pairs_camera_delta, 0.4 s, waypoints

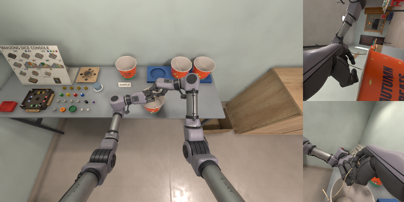R 7 -35 661, -56 53 63, -81 -51 -30, 0, tips 14 42 108, 21 48 109, 5 45 63, -12 43 56, -28 40 51. L 4 -28 729, 72 -29 63, -67 -6 74, 4, tips 15 -33 109, 22 -60 110, 5 -43 74, -11 -40 66, -27 -38 60. Base. Head 0 62. Camera 1596, 0 -47 -88

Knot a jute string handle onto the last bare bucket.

R: thumb thumb_x=+3 thumb_y=+8 thumb_z=-4 index index_x=-1 index_y=-7 index_z=-5 middle middle_x=+0 middle_y=+0 middle_z=+0 ring ring_x=+0 ring_y=+0 ring_z=+0 little little_x=+0 little_y=-1 little_z=+1 | L: position x=+5 y=-1 z=+2 rotation rx=+6.9 ry=+1.8 rz=-1.5 grip=+1 thumb thumb_x=+0 thumb_y=+1 thumb_z=+1 index index_x=+0 index_y=+0 index_z=+0 middle middle_x=+0 middle_y=+0 middle_z=+0 ring ring_x=+0 ring_y=+0 ring_z=+0 little little_x=+0 little_y=+1 little_z=+0 | base forward=+0 left=+0 turn_left=+0.0
